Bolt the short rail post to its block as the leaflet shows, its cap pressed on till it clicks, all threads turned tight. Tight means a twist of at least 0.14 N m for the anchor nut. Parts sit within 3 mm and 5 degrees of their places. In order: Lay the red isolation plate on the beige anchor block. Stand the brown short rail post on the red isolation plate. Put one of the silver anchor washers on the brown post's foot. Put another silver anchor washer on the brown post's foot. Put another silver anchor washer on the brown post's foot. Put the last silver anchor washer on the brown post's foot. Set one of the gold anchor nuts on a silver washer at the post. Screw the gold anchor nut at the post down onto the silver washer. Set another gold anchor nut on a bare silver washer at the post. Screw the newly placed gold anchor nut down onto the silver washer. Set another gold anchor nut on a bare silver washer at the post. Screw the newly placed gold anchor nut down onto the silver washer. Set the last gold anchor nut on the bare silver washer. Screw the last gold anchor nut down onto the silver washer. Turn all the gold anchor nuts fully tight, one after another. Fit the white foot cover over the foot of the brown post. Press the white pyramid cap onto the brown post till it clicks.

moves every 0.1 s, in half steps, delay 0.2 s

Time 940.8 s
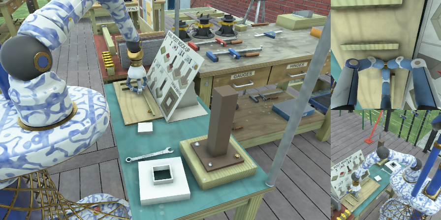C535 R459644499500600500597500477009t500487632i511506632m490506632e439517454

R544470418498496499500
R547474408498494499500
R549478404499494497500
R549480403499496497500
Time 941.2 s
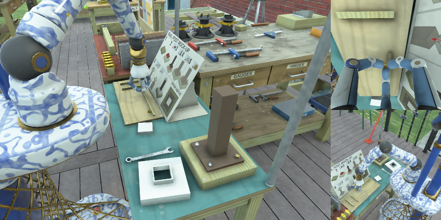C535 R466637486501600500598499479009t500487632i511506632m490506632e442509447

R551482403498496499500
R552484406498494499500
R552486406496494499500
R552486406497496497500
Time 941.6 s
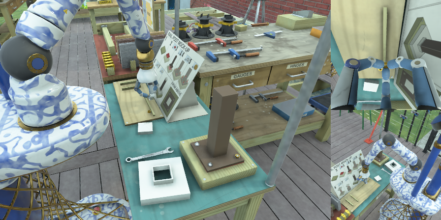C535 R477633465502600500598498483009t500487632i511506632m490506632e449501436

R550486405498496499500
R552486406498494499500
R553486404498494499500
R552486406499494497500
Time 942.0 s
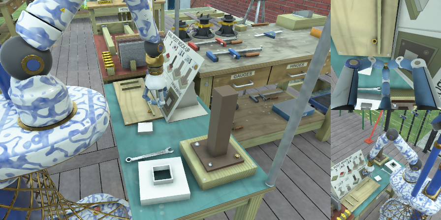C535 R488630445503600499599496486009t500487632i511506632m490506632e456496424

R552488406499496497500
R556488407497496497500
R556488407496496499500e526498433
R556488407498494499500
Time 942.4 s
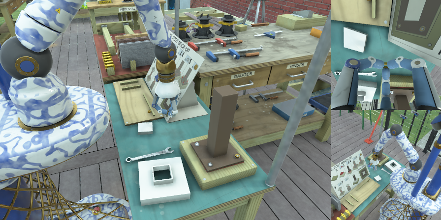C535 R499628425505600498599495490009t500487632i511506632m490506632e462493411

R558490408499494497500
R557490409
R553490416497496497500
R548494425
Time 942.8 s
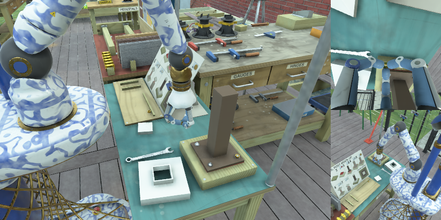C535 R511625405506600497600494494009t500487632i511506632m490506632e467493396

R535506451498498499500
R523518476
R511518491i497498498m503497498
R506512496
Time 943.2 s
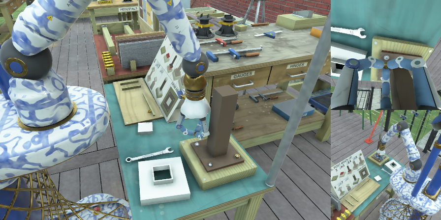C535 R520626391507600496600493496009t500487632i511506632m490506632e470495386

R503506499
hold
hold
hold
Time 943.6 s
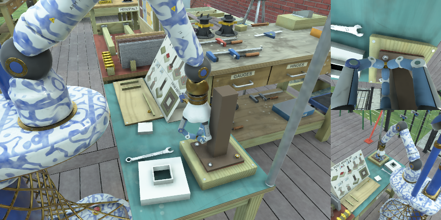C535 R521628391507600495600493496009t500487632i511506632m489505632e472498386

hold
R500502500
R500506500
R500510500
R500512500
R500512500
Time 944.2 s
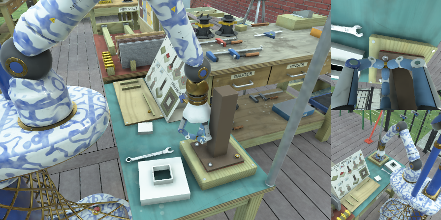C535 R521629391507600495600493496009t500487632i511506632m489505632e473498386

R500512500
R500512500
R500510500
R500510500
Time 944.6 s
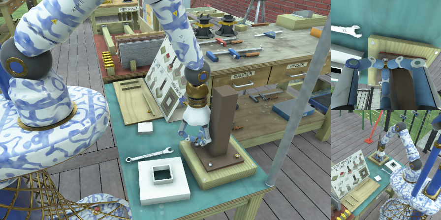C535 R521631391507600495600493496009t500487632i511506632m489505632e474500387

R500512500
R500512500
R500500500
hold
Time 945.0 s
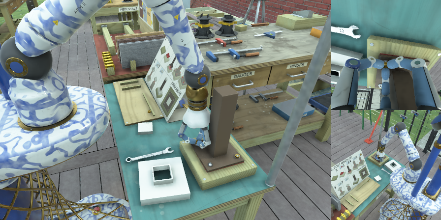C535 R521634391507600495600493496009t500487632i511506632m489505632e475501387

hold
hold
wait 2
R500500500500526494500
R500500500502554488500
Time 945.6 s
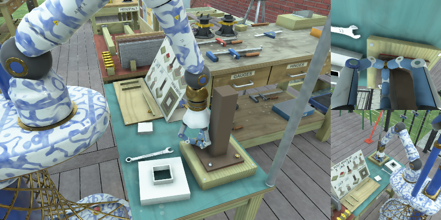C535 R521634391507600495600493496009t500487632i511506631m489505632e475501387

R500500500504578487500
R500500500508592488500
R501500498509602490500i498498499m504498497
R501500498513596494500
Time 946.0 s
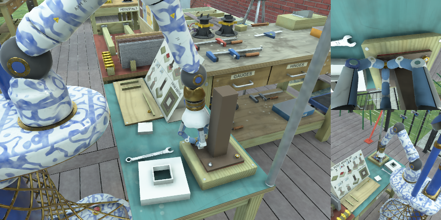C535 R521633391512599494592487463009t500487632i511506631m489506632e474500393

R501496498509562499500
R501492498503524499500
R500492500500504500500
hold
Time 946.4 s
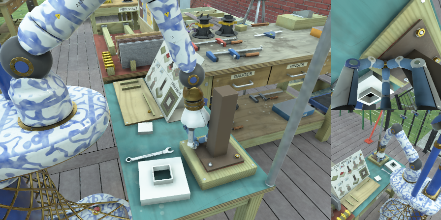C535 R521633391513599493552487416009t500486633i511505631m490506631e473501399

hold
Ri499500500m501499500
Rt500502499
Rt500501500m501500500
